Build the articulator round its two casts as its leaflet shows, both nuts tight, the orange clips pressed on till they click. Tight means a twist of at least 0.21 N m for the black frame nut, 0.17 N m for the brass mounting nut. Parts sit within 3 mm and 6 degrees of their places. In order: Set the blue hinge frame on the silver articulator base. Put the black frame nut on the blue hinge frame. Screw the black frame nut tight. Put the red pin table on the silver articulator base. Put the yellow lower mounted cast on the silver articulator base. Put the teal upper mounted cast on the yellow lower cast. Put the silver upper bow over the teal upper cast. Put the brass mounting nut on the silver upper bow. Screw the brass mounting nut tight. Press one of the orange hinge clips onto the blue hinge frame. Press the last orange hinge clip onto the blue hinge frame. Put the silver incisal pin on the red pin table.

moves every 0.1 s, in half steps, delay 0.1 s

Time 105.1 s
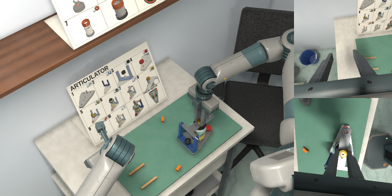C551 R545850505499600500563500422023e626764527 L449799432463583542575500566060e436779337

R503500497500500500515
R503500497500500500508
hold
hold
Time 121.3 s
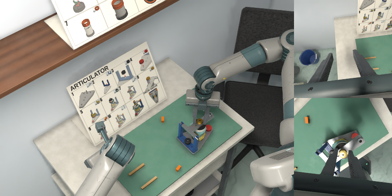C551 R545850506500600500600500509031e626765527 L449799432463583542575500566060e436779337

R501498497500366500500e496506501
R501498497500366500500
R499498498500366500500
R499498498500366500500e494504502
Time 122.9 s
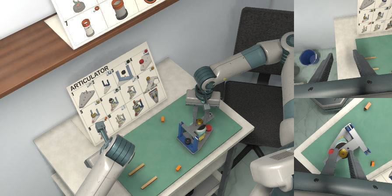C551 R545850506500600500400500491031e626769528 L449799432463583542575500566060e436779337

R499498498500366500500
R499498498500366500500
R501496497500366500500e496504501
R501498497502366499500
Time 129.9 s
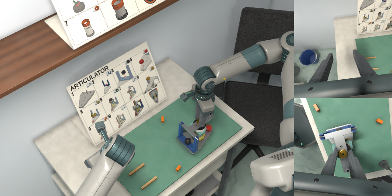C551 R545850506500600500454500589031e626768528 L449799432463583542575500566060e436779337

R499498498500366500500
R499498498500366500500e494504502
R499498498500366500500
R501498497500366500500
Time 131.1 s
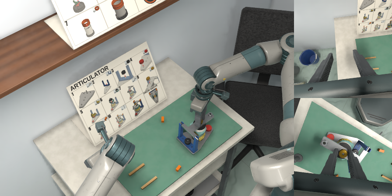C551 R545850506500600500469500405031e626770528 L449799432463583542575500566060e436779337

hold
hold
R501498497502498499479
hold
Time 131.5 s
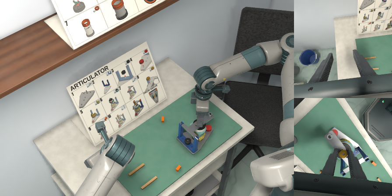C551 R545850506500600500489500401031e626770528 L449799432463583542575500566060e436779337

hold
hold
R499498498500524500500
R499498498500564500500
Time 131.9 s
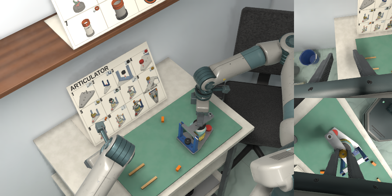C551 R545850506500600500490500401023e626770528 L449799432463583542575500566060e436779337

R499498498501600502500e496498499
R499498498501620502500
R501498497500626500500
R501498497500628500500e496494499
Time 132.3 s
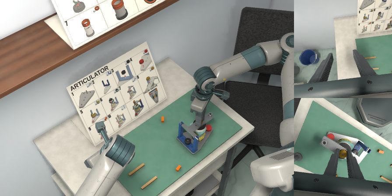C551 R545850506500600500439500421023e626770528 L449799432463583542575500566060e436779337

R501498497500630500500
R501498497500630500500
R499498498500630500500e494494500
R499498498500630500500
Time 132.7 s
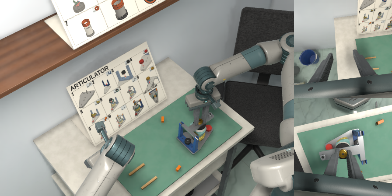C551 R545850506500600500401500485023e626769528 L449799432463583542575500566060e436779337

R499498498500630500500
R501498497500628500500e496492499
R501498497500628500500
R501498497500628500500
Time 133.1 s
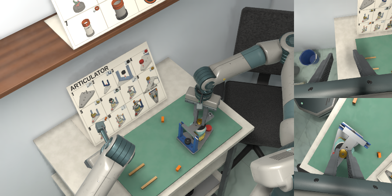C551 R545850506500600500418500557023e626768528 L449799432463583542575500566060e436779337

R501498497500630500500e496494499
R501498497500630500500
R501498497500630500500
R499498498500630500500e496490499
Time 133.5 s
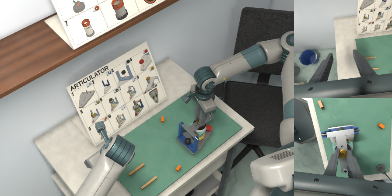C551 R545851506500600500479500598023e626767527 L449799432463583542575500566060e436779337

R499498498500628500500
R499498498500628500500
R501498497500628500500
R501498497500630500500e496494499
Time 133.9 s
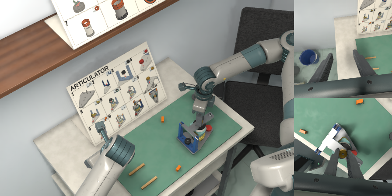C551 R545851506500600500552500586023e626766527 L449799432463583542575500566060e436779337

R501498497500630500500
R501498497500630500500
R499498498500608500500e494494500
R499498498500568500500
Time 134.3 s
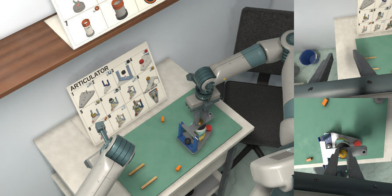C551 R545851506500600500596500527023e626766527 L449799432463583542575500566060e436779337

hold
hold
hold
hold
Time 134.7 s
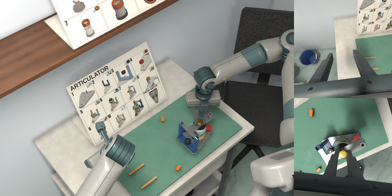C551 R545851506500600500600500507023e626765527 L449799432463583542575500566060e436779337

R502500499500518500500
R502500499500534500500
R502502499500546500500
R501502497500550500500
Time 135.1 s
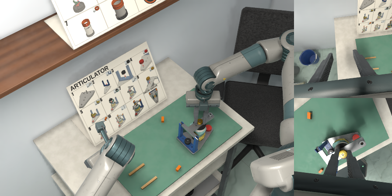C551 R545851506500600500600500493023e626765527 L449799432463583542575500566060e436779337

R501502497500548500500e491492499
R499504498500542500500
R499502498502534499500
R499502498502528499500
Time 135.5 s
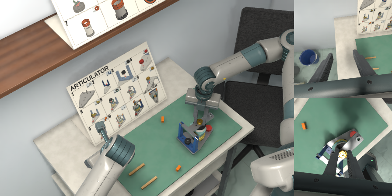C551 R545851506500600500595500469024e625764527 L449799432463583542575500566060e436779337

R499502498500520500500
R499502498500514500500
hold
hold
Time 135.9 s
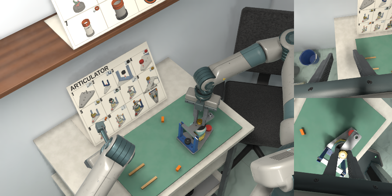C551 R545851506500600500592500460024e625764527 L449799432463583542575500566060e436779337

hold
R499500498501512502500
R499500498501522502500
R499500498501520502500
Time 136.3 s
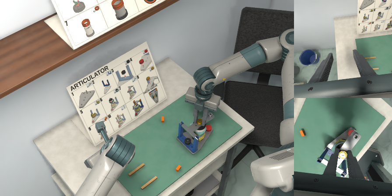C551 R545851506500600500589500455024e625764527 L449799432463583542575500566060e436779337

R499500496500512500500
hold
hold
hold
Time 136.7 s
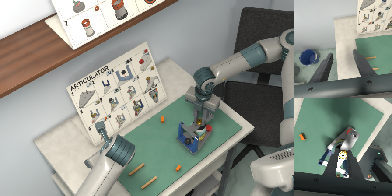C551 R545851506500600500586500450024e625764527 L449799432463583542575500566060e436779337

R499500498500512500500
R499500498500520500500
R499500498501520502500
hold
hold
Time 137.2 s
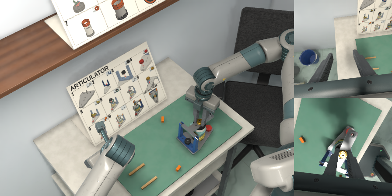C551 R545851506500600500581500442024e625764527 L449799432463583542575500566060e436779337

R501500497500500500500
hold
hold
R499500498500516500500
R499500498500528500500
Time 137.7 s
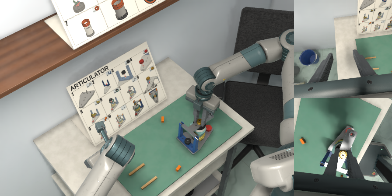C551 R545851506500600500580500440023e625764527 L449799432463583542575500566060e436779337

R499500498500526500500
hold
R499498498500506500500
hold
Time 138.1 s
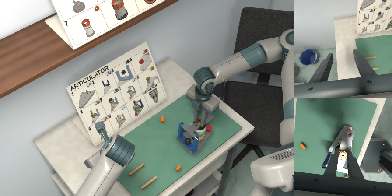C551 R545851506500600500573500431023e625764527 L449799432463583542575500566060e436779337

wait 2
R499496498
R499494498501502502514
R499492498501502502508
hold
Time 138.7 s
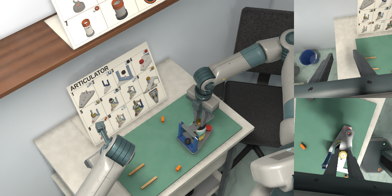C551 R545851506500600500572500431037e626764527 L449799432463583542575500566060e436779337

R501496496500500500500
R501498496500492500500
R501498497500456500500e494498500
R501498497500414500500
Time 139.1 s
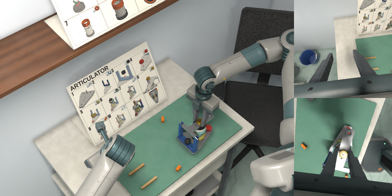C551 R545851506500600500574500432031e626764527 L449799432463583542575500566060e436779337

R501498497500382500500e492502500
R501498497502378499500
R501498497502410499500
hold
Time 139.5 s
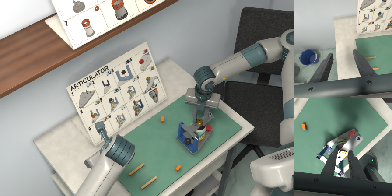C551 R545851506500600500599500489031e626765527 L449799432463583542575500566060e436779337

R501498497500484500500
R501498497500496500479
hold
hold
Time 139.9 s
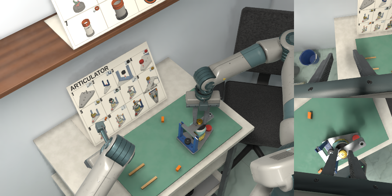C551 R545851506500600500600500502023e626765527 L449799432463583542575500566060e436779337

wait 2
R501502497500502500500
R501504497500508500500
R501504497500522500500
R501504497500534500500
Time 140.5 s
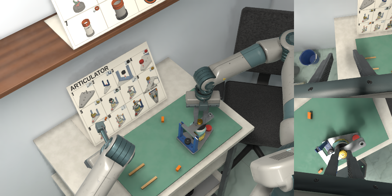C551 R545851506500600500600500499023e626765527 L449799432463583542575500566060e436779337

R501504497500532500500
hold
hold
hold
